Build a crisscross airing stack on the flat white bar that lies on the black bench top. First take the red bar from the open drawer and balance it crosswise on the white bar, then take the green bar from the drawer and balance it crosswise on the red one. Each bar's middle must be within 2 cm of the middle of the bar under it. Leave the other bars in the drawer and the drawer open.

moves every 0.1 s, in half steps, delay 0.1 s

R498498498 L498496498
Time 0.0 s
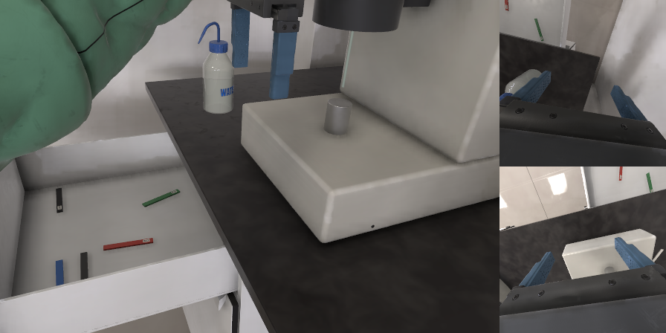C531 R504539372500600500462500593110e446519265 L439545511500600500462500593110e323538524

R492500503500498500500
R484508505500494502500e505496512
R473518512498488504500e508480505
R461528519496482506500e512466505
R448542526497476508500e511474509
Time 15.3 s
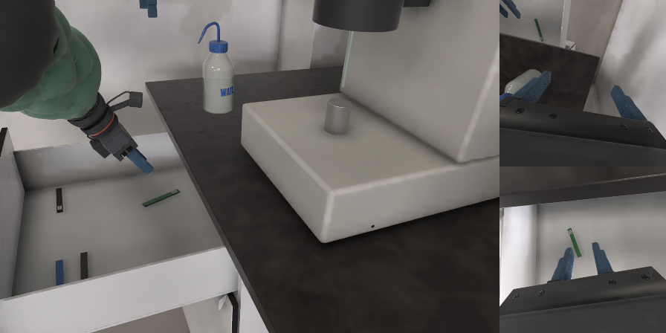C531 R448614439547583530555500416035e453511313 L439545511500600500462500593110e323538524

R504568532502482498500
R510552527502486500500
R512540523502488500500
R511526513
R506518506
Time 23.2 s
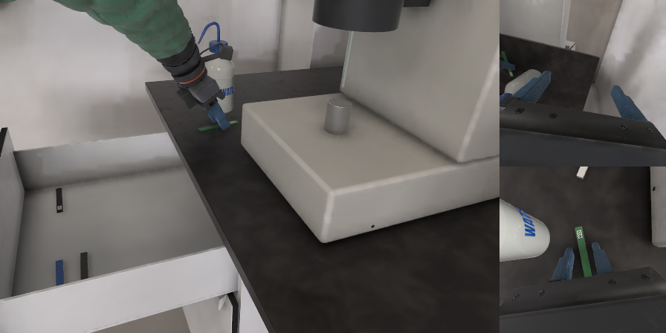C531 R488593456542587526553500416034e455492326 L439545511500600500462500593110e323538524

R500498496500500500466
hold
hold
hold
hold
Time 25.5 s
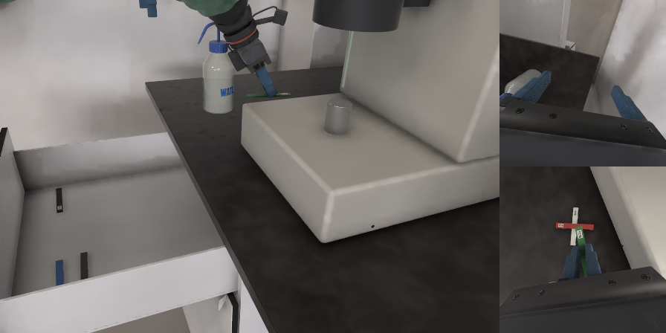C531 R518576462548587509519500402012e451488341 L439545511500600500462500593110e323538524

R556524524502526498500e443554621
R541526517502522498500
R527526510500516498500
R514522501500512498500
R502514496
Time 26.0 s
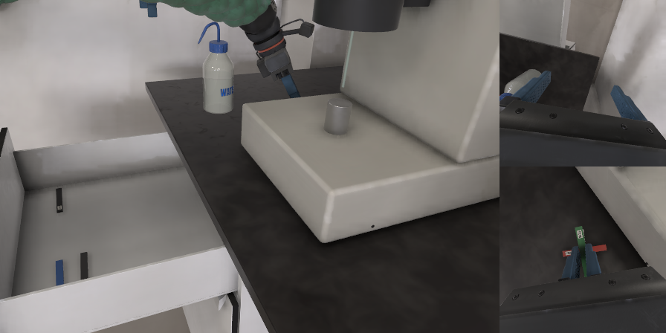C531 R532583468549587499497500400012e441497363 L439545511500600500462500593110e323538525

R498506494500502500500
hold
hold
hold
R496506496
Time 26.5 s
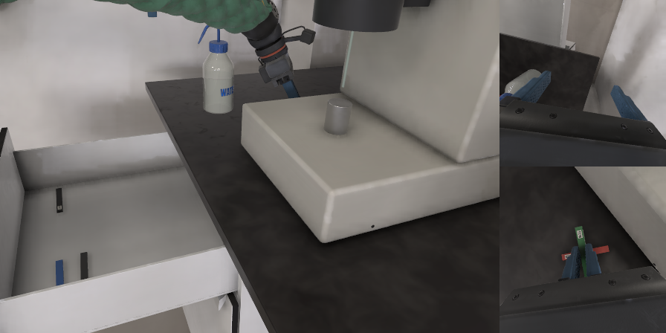C531 R533586468549587497494500400012e439500366 L439545511500600500462500593110e323538525

R496518496
R496520496
R498514496
R496506496
R494502494
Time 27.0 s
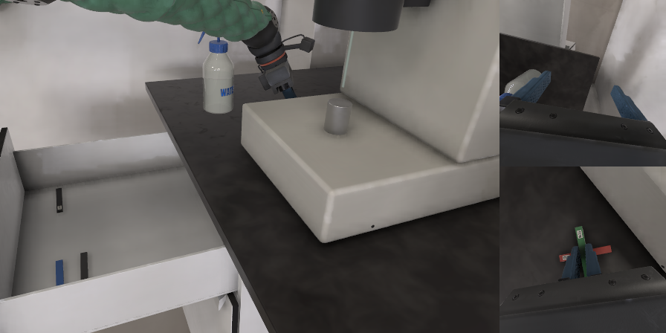C531 R533590469549587497494500400012e437503368 L439545511500600500462500593110e323538524

hold
R496496494
hold
hold
R496496494500500500518
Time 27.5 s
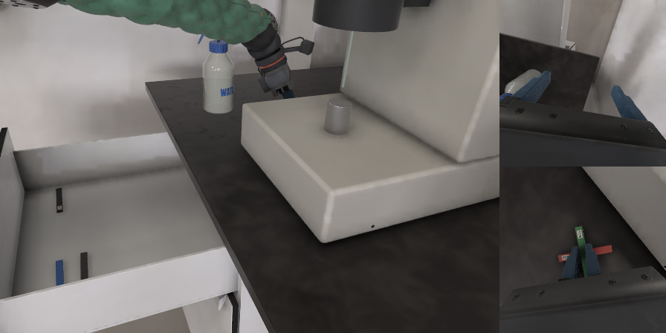C531 R533591469549587497494500400012e437504369 L439545511500600500462500593110e323538524

hold
hold
hold
hold
hold
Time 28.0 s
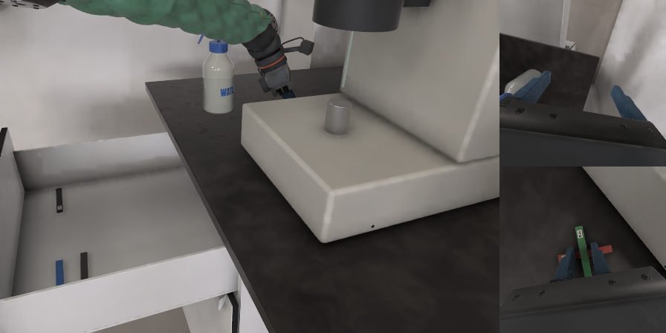C531 R533591469549587497494500400030e437504369 L439545511500600500462500593110e323538524

R496490496
R496482496
R494468494
R491454493
R485444491502500500527
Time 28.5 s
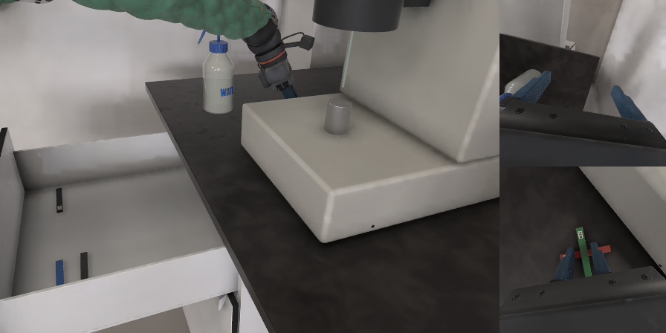C531 R532588468549587497494499400030e438502367 L439545511500600500462500593110e323538524

R475440488e509474491
R463442483500500500540e513468481
R452444480500500500533e516470475
R446452476500500500540e516474471
R446458476
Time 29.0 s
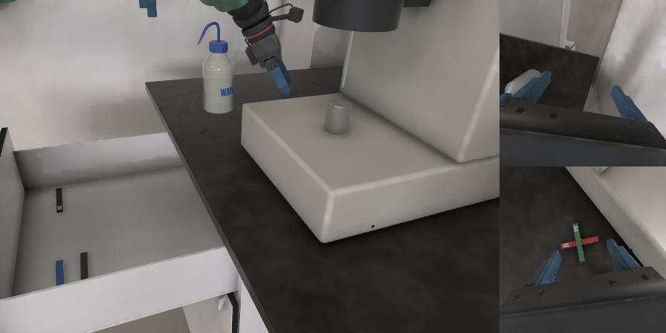C531 R524573465550587498494500400094e446489354 L439545511500600500462500593110e323538525

R450466480
R458474481
R469482484
R477488490
R485492493
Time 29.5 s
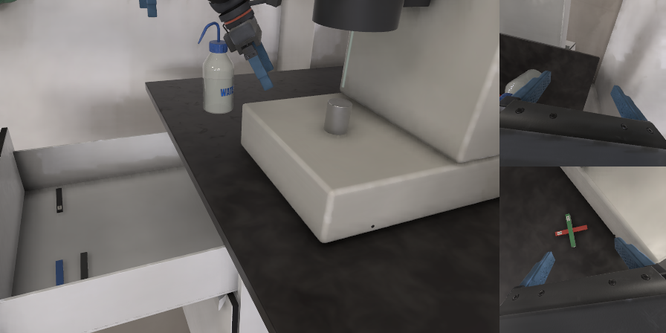C531 R514567460550586498495500400110e451482344 L439545511500600500462500593110e323538524

hold
hold
hold
hold
hold
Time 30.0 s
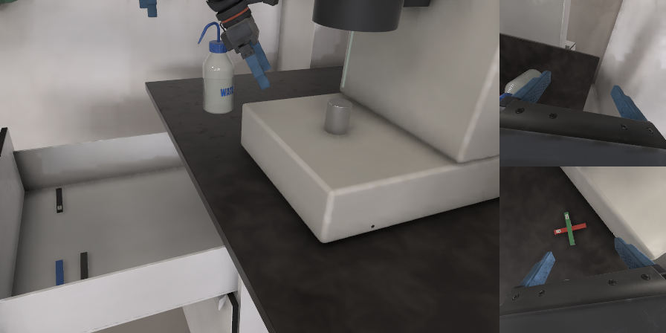C531 R512566460550587497495500400110e451481343 L439545511500600500462500593110e323538525

hold
hold
hold
hold
hold
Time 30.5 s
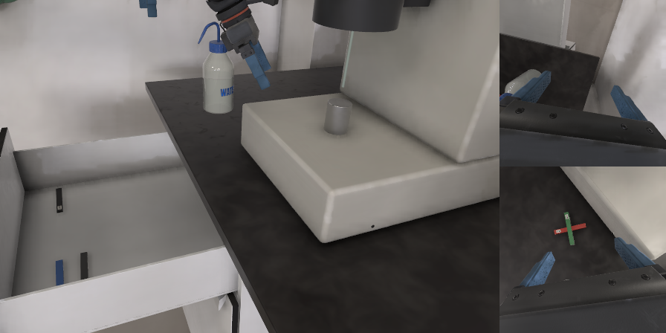C531 R512566460550587497495500400110e451481343 L439545511500600500462500593110e323538525

done
